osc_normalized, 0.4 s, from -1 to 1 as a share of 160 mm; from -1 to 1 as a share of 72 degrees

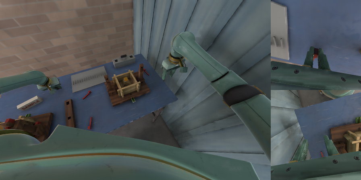R 521 -119 196, 0 0 -100, -57 82 0, 45. L 410 672 34, 27 22 -94, -64 77 0, 13. Base. Camera 118 12 615, 54 9 -84, 17 -99 0

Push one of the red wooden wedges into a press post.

[0.000, 0.000, 0.000, 0.000, 0.000, 0.000, 0.19, -0.215, -0.482, 0.115, -0.002, -0.003, -0.010, 1.00, 0.000, 0.000, 0.000]
